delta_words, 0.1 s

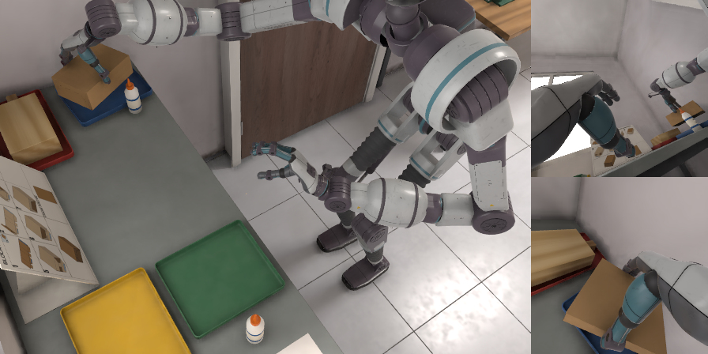R -523 1113 1203, 1 100 -3, -87 2 50, 119, tips 22 -24 145, 29 133 151, 6 132 153. L 25 1167 900, -98 14 13, 14 99 -1, 106, tips 22 5 153, 30 -121 155, 5 -121 154. Base. Camera 2030, 3 81 59, 100 -3 0

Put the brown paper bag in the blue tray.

R right 8 down 18 away 30 tipaway 1 cw 14 tipright 1t499505501i499489503m500496500 L right 0 tipaway 0 close 1t500500500i500500500m500499500 B500500500
